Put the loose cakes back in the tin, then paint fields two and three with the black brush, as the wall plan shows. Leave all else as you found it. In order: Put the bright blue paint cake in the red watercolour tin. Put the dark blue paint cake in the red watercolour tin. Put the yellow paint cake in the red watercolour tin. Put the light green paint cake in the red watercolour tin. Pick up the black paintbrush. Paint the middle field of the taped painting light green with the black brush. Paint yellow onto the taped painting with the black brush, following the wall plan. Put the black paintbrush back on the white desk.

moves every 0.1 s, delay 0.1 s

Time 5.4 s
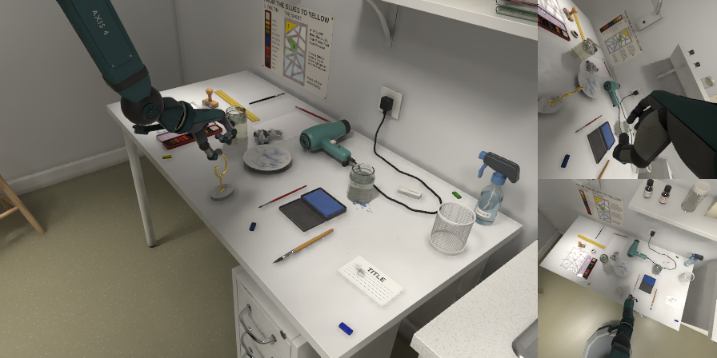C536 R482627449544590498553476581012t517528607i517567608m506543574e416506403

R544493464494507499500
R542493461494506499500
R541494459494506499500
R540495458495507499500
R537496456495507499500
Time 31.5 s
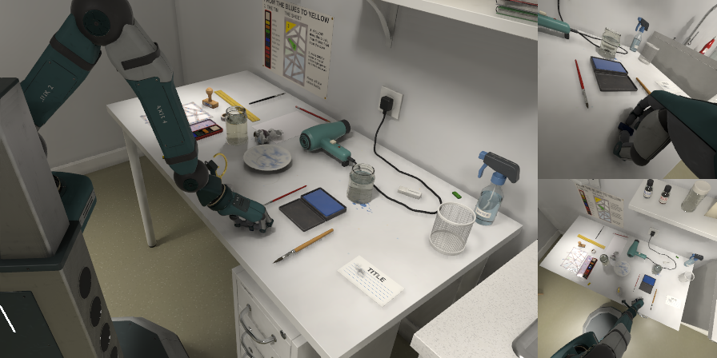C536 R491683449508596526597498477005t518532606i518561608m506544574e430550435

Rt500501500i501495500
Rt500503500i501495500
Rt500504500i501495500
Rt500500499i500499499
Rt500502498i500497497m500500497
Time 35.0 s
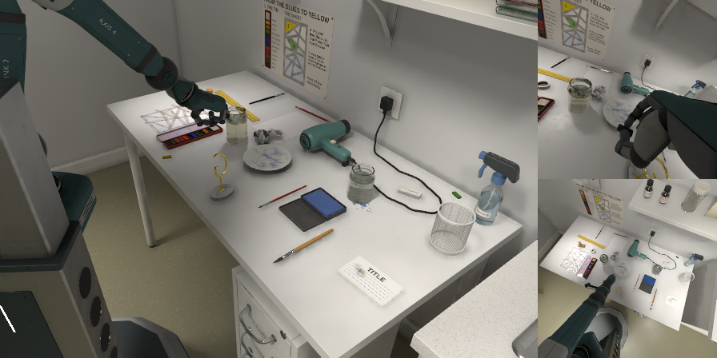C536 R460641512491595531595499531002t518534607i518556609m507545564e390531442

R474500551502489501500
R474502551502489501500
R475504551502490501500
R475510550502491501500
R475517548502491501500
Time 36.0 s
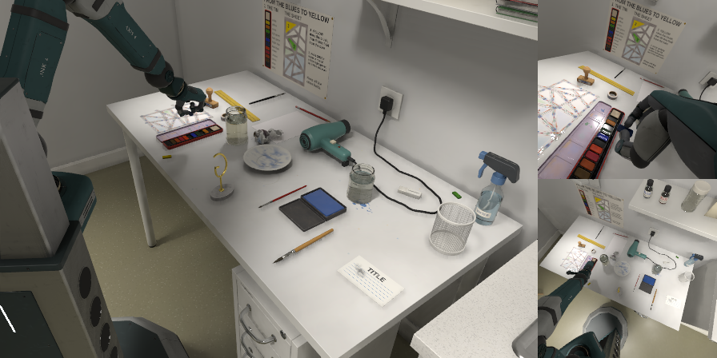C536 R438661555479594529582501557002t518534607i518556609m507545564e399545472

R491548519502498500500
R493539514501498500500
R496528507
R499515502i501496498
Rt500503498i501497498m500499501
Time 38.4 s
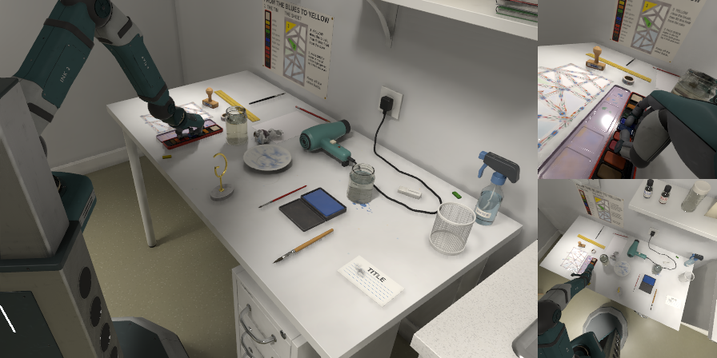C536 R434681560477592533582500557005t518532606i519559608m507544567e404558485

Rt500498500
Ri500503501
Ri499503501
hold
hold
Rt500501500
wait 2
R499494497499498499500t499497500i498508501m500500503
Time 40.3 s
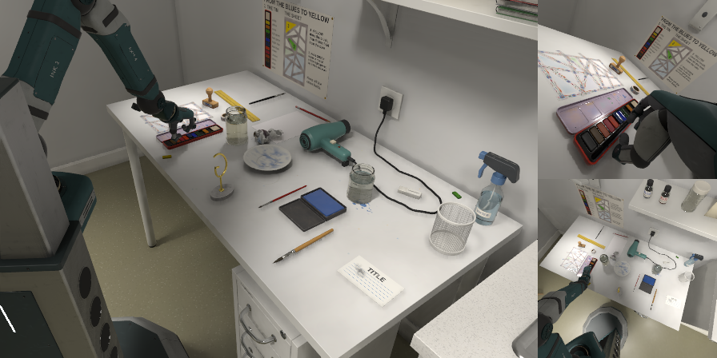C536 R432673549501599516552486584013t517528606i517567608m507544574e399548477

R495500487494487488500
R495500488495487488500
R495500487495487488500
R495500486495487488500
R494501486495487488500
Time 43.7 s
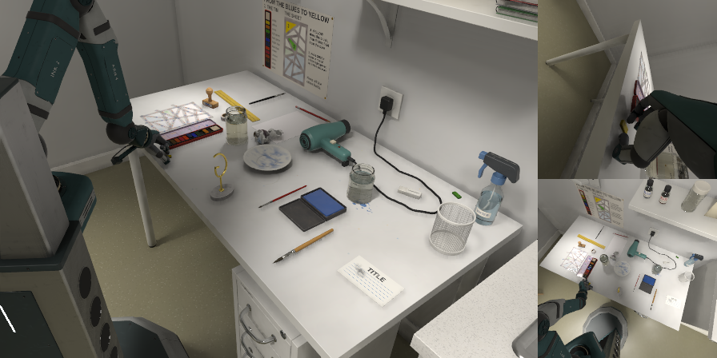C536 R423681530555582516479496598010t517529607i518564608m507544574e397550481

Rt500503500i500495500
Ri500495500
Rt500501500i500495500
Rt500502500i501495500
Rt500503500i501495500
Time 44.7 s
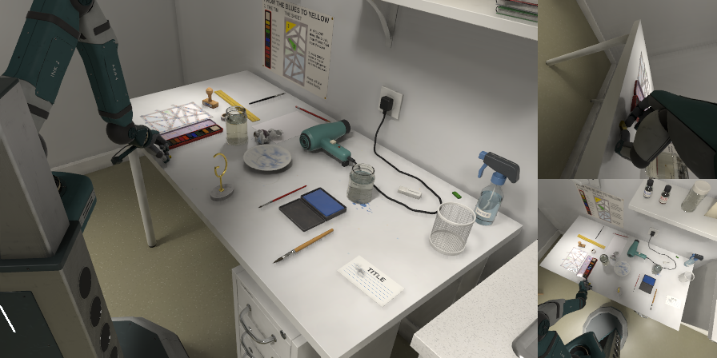C536 R423681530555582515479495598001t518534606i519557608m507544572e397550480

R501500499498508510500t500502499i500495498m500500497
R501501500497511513500t500503499m500500497
R501500501498512514500m500500497
R501500501498513513500t501502499i501496498m500500497
R501501500499513513500i501497499m500500499
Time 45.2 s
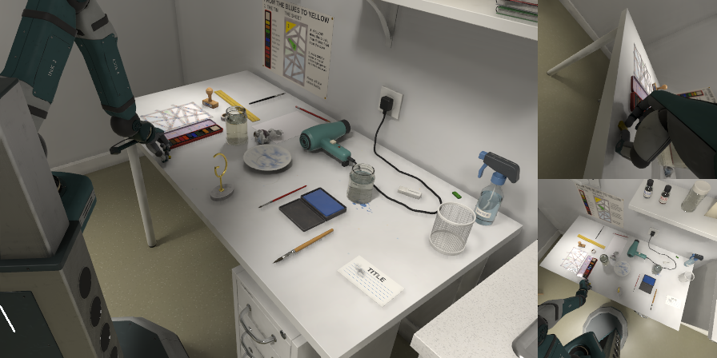C536 R423682530539592504498497600001t517534606i519556608m507544567e397548477

R501501500500514513500
R501501500500514512500t500502499m500500501
R501501500501514512500
R501501500501515511500
R501501499502515511500
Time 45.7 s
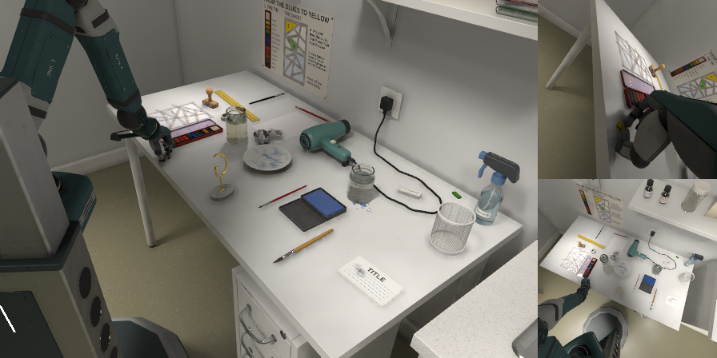C536 R422682529517599497524499597001t518534606i519556608m507544567e398547476

R501500499503515510500
R501500499504515510500
R501501500505515510500
R501501500505515509500
R500501499506515509500
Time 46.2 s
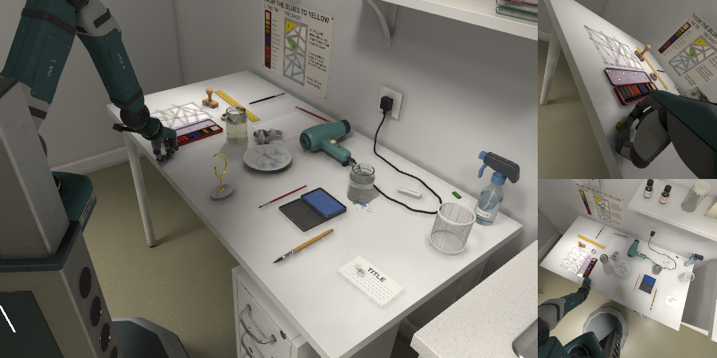C536 R422682529497600502549500587001t518534606i519556608m507544567e399547475

R500501499507515508500
R500499499507513507500
R500496499505510506500
R501491500503506503500
R501489499
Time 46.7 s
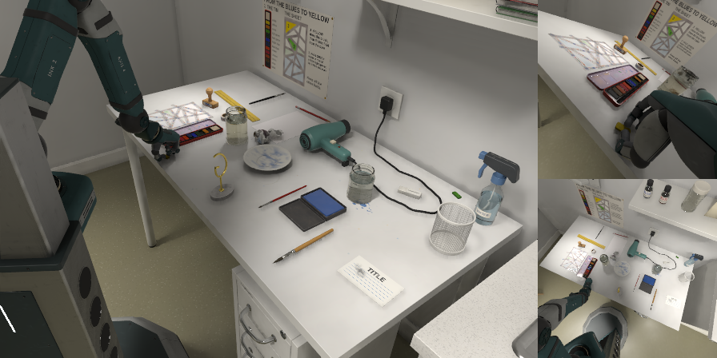C536 R421681529486598514568499573001t518534606i519556608m507544567e399546474

R500493499
R500497500500500500500
hold
R500500500
R501499501
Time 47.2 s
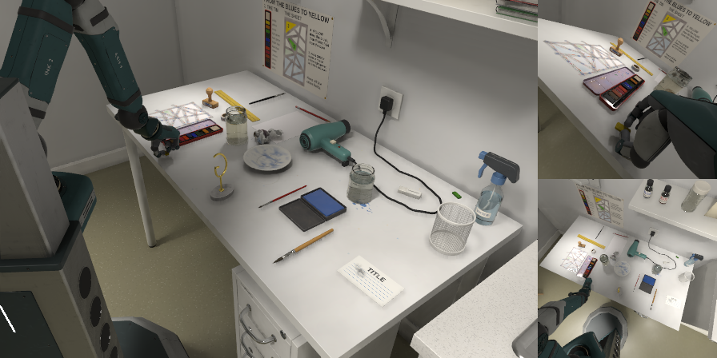C536 R421678529486598515569499573001t518534607i519556608m507544567e398545473

R505495507500501500500
R511490516501502501500
R520487527502504502500
R527488536502505502500
R532491541502506502500
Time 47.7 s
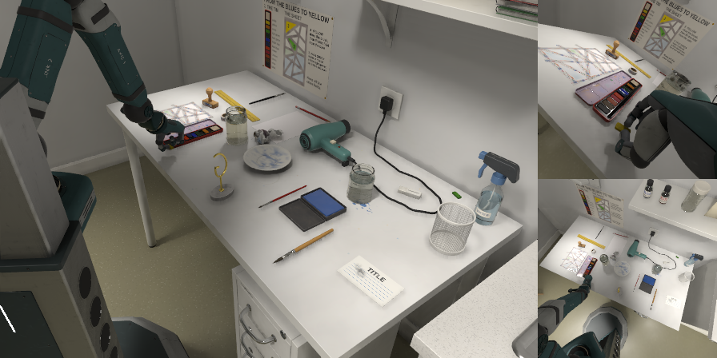C536 R427674538485597517571499570001t518534607i519556609m507544567e399546473

R533494543503506502500
R532498543503505502500
R530502542503505502500
R530505541503505502500t501502498
R528508537503505502500t501503498i500496498
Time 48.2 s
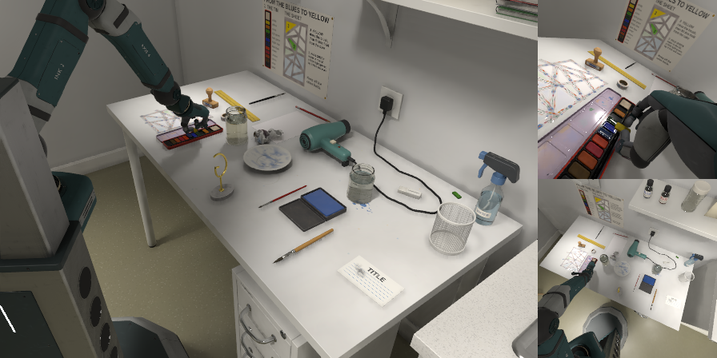C536 R443673561482596522578500563001t518534607i519556609m507544567e406556482

R521512527502504502500m500500499
R513514516502502501500
R506509507m500501498
hold
Rt500502499i501497498m499500500
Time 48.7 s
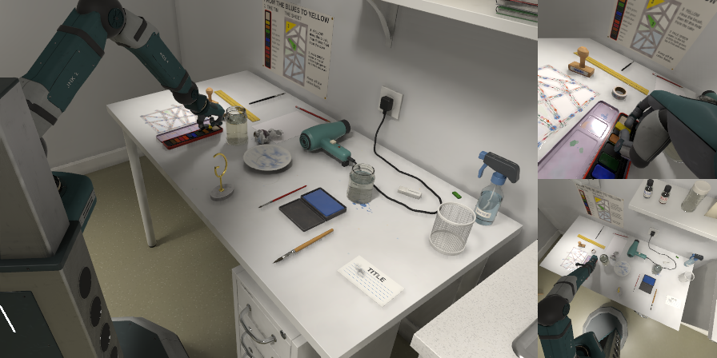C536 R451678571481595525581500559002t519534607i518556609m507544566e410564488

Rm500499501
R500500500500500500500m500499502
hold
hold
R500503499502502501500
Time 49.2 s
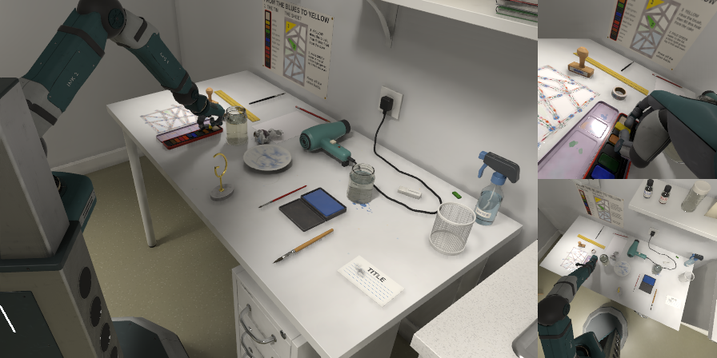C536 R451678571481595526581500559001t519534607i519556608m507544567e410563488

R501505498503504502500
R500506497503504502500
R500506498
R500506499501501501500
R500505500
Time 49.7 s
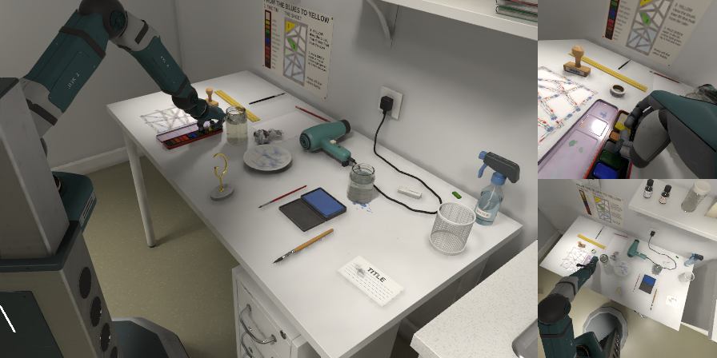C536 R451680571480593530583500555002t519534607i519556608m507544567e410565488

hold
hold
R500504500t499501499i500498499
Rt500500501i500499500
Rt500498500i500502500
Rt500495501i500505500
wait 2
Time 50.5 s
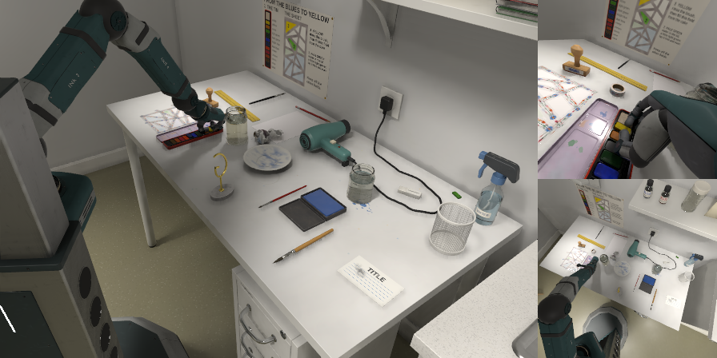C536 R451681571480593531584500555004t519532606i519558607m507544567e410565488

Rt499496501i499503501
Rt499496501i499503501
R500498499t499496501i499503502
R500488499
R498473498500500500500t500499501
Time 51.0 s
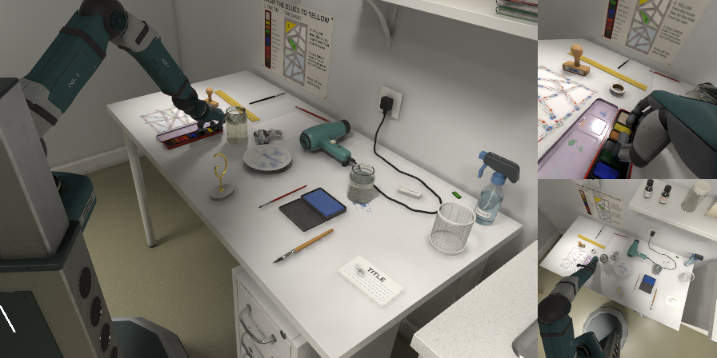C536 R451679571480593530584500555011t519527607i518563609m507544567e410564488

R495459494t500503500i500501499m500500503
R493453489t499503500i500500499m500500505
R493452487m500500505
R493453488t499502500m500500504
R493453488
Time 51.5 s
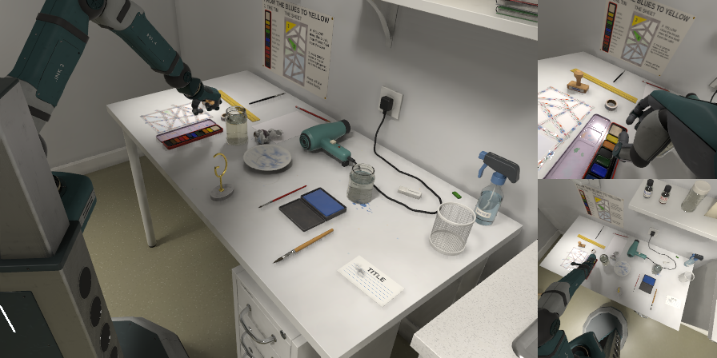C536 R448656565480593531584500555008t518530607i518563608m507543572e403548475

R494460490
R495470492m500500501
R497481496
hold
hold
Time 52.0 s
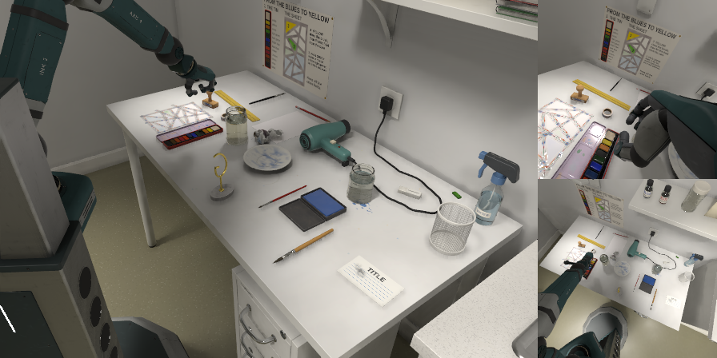C536 R446642562480593531584500555007t518531607i518563608m507543574e398541467

hold
hold
hold
B504500495
B510500487
B517500477
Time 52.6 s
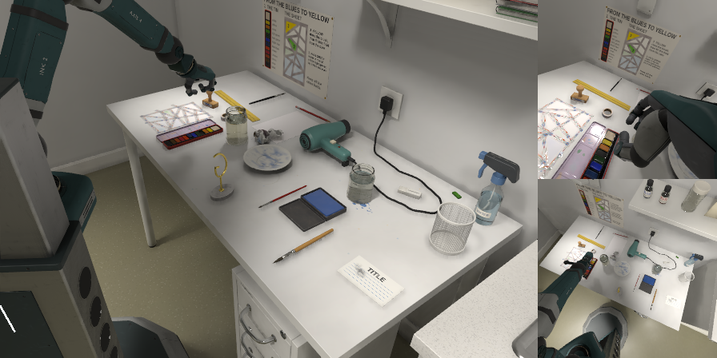C536 R447642562480593531584500554007t518531607i518563608m507543574e398541468

B524499467
B530499458
R501500501 B537498451
R501500500 B543498443
B548497436
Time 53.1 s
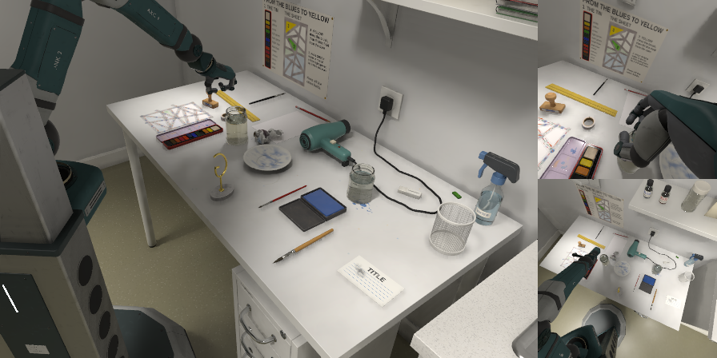C536 R468642565485593533591500541007t518531607i518563608m507543574e407541481

B551497430
B555496425
B559496421
R501501500 B561495419
B562495417
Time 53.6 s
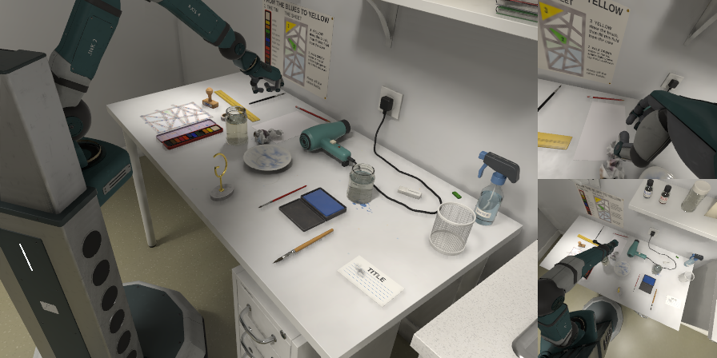C536 R507642564494593536599500515007t518531607i518563608m507543574e427541499

B562495417
B562495419
B561495419
B559495421
B556496426
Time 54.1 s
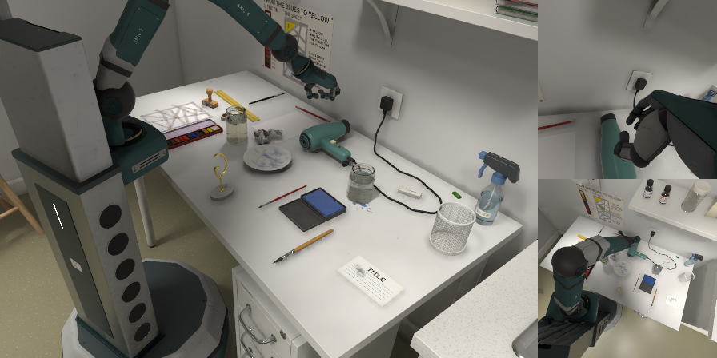C536 R550642549506593536599500485007t518531607i518563608m507543574e453541511

B552496432
B548497436
B543497443
B537498451
R499499500 B531498459
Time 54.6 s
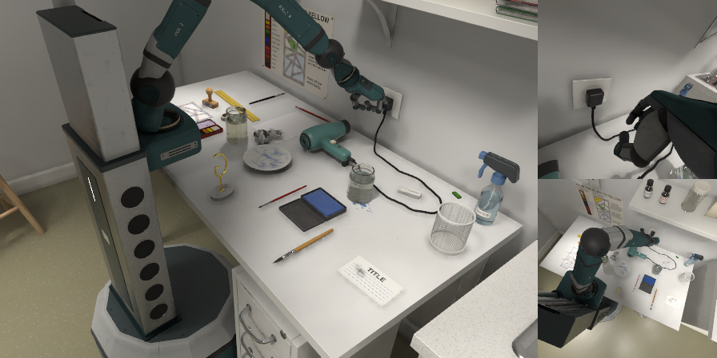C536 R579642529514593533592500462007t518531607i518563608m507543574e474541516

R499499500 B524498468
B518499477
B510499487
R499499501
hold
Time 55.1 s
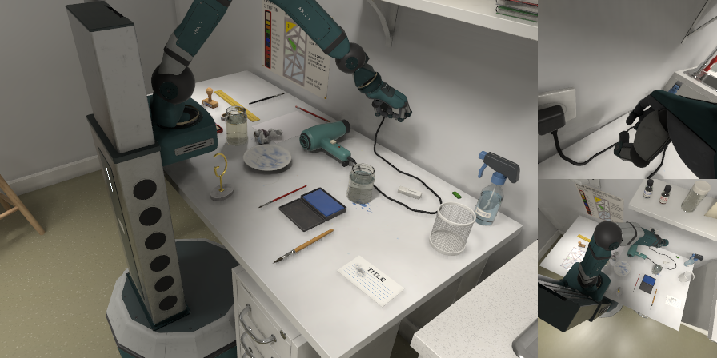C536 R588642521517593532589500454007t518531607i518563608m507543574e482541516

hold
hold
hold
hold
hold
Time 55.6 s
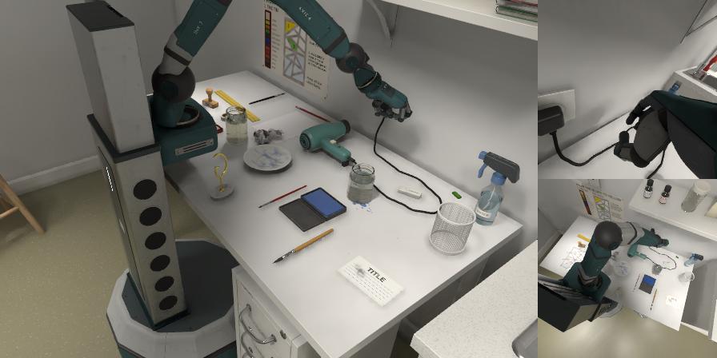C536 R588642520517593532589500454007t518531607i518563608m507543574e482541516

hold
hold
R507504493498499500500t500494501i499505500 B500500500
R515510486496497501500
R524516477493496502500t499495500
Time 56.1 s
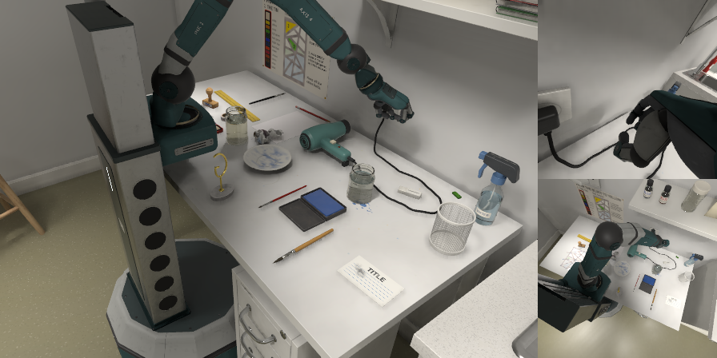C536 R591644517516594530589499455013t517527607i517567608m507543574e485543515

R529520471492495502500
R531523468491494501500t500500499
R531524468491494501500
R531525468491494502500
R530525468491493502500
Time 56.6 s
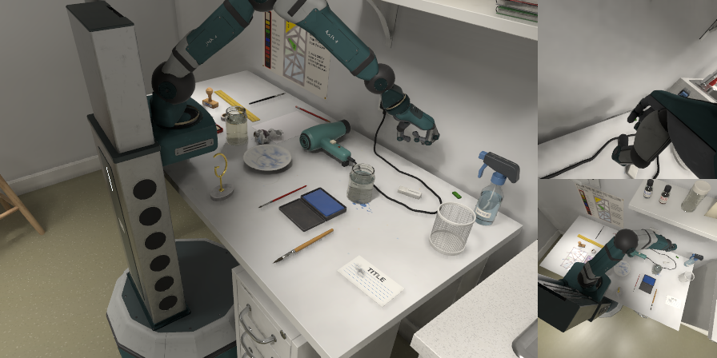C536 R607656502509598516594497465015t517526607i517568608m507543574e500557509

R527525470492494502500
R524525472492494501500
R523523475493494501500
R522520478494495501500
R520519480494495501500
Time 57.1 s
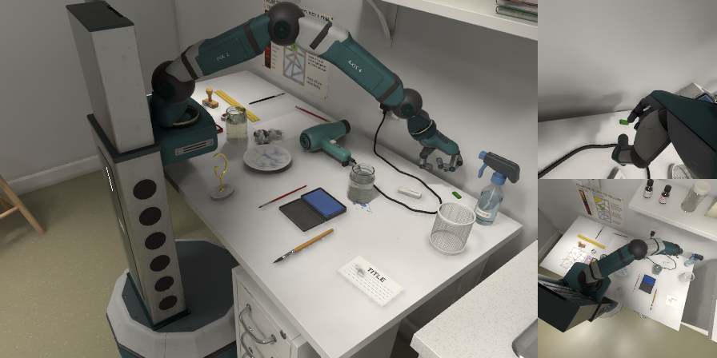C536 R620668488504600504597497476015t517526607i517568608m507543574e512576504

R518518481495495501500
R515516484496496501500
R512512488497497500500
R507506493498498500500
hold
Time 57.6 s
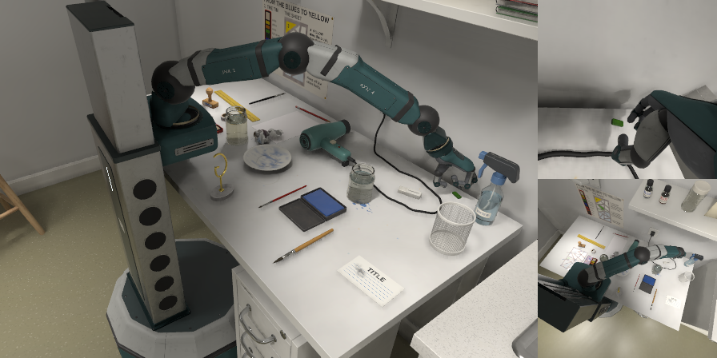C536 R627676481502600497598498483015t517526607i517568608m507543574e517589501

hold
hold
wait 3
R506505502499499500500
R512510504499498500500
R512514504499498500500
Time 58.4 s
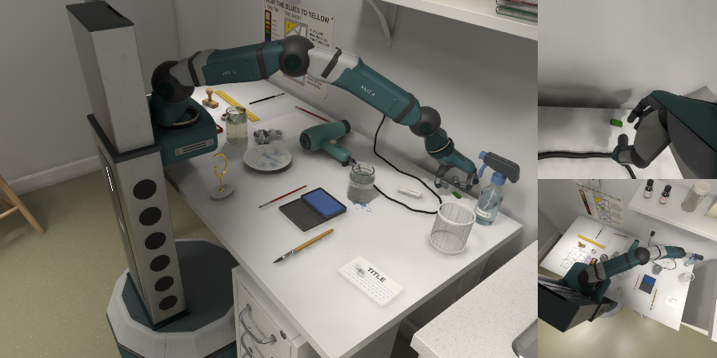C536 R628677481502600496599497484015t517526607i517568608m507543574e518594501

R509513502
R504511501
R501509501
R500504500
R500502500
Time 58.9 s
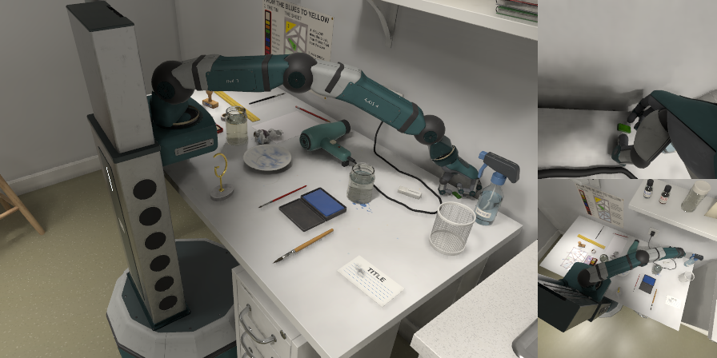C536 R631682482502600496599497485015t517526607i517568608m507543574e520601501

hold
hold
Rt500505500i500495500
hold
Ri501495500
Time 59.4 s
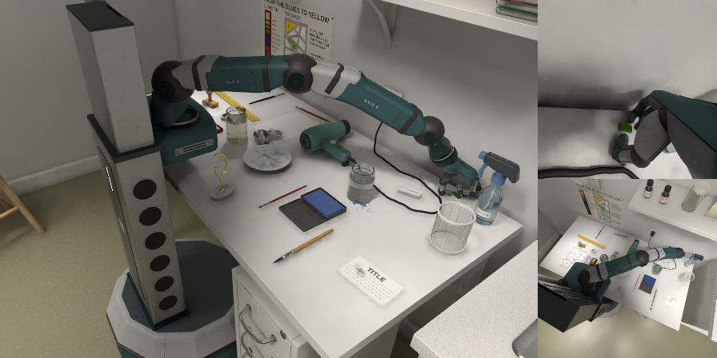C536 R632682482502600496599497485010t517529607i517565608m507543574e520601501

Ri501495500
Ri500495500
Rt500501500i500495500
R500499500t500503500i500495500
R500496500i501495500
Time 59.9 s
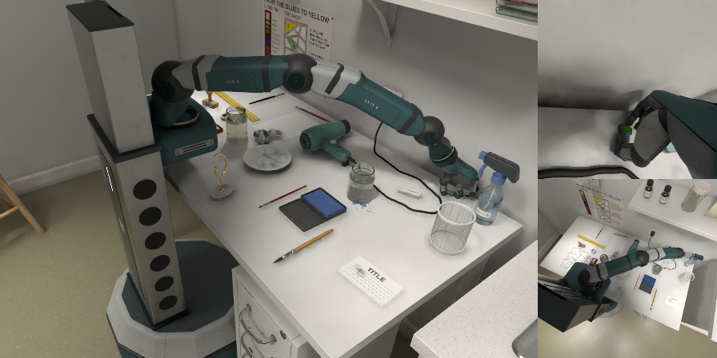C536 R632682482502600496599497485004t517532607i518558608m507543574e520601501

R500492500t501504500i501495500
R500490500i501495500
R500491500t500501498i500498498
R500494500t500503497i500496496m500500497
hold
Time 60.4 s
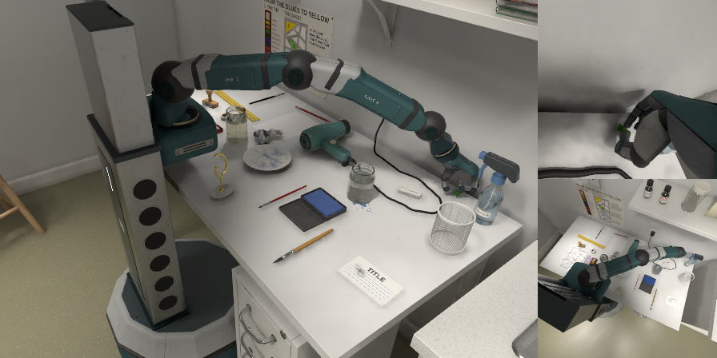C536 R631679482503600496599497485002t518533607i518556608m507543574e519598501

Rt500505498i501495498m500500497
Rm500500497
R500498500
R500489500m500500497
R500478500
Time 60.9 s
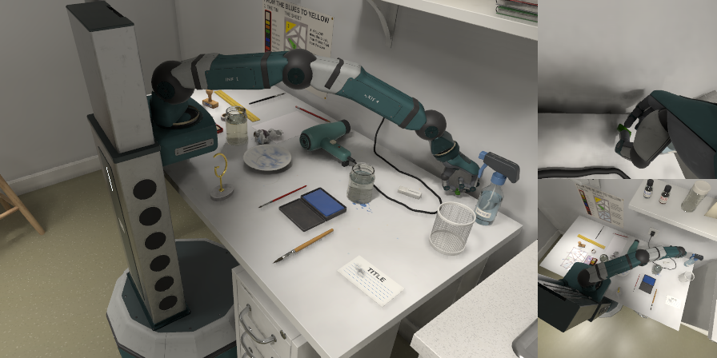C536 R632677482502600496599497485002t517533607i519556609m507544569e519597501

R499464500m500500497
R499455500
R500451500
R500454500i501495497m500501498
R500463500
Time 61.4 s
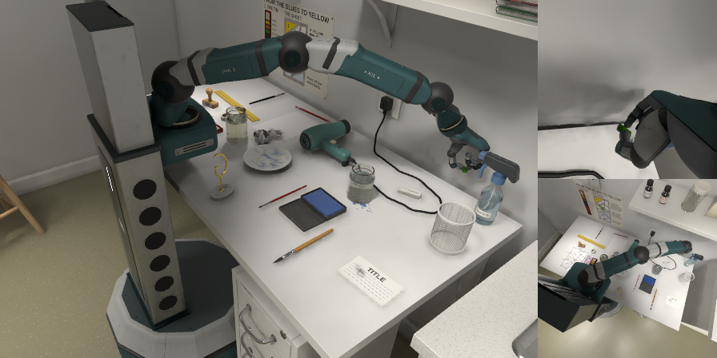C536 R631655482503600496599497485002t517533607i519556609m507544566e516586502

R500475500
R500488500
hold
hold
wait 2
B493500503
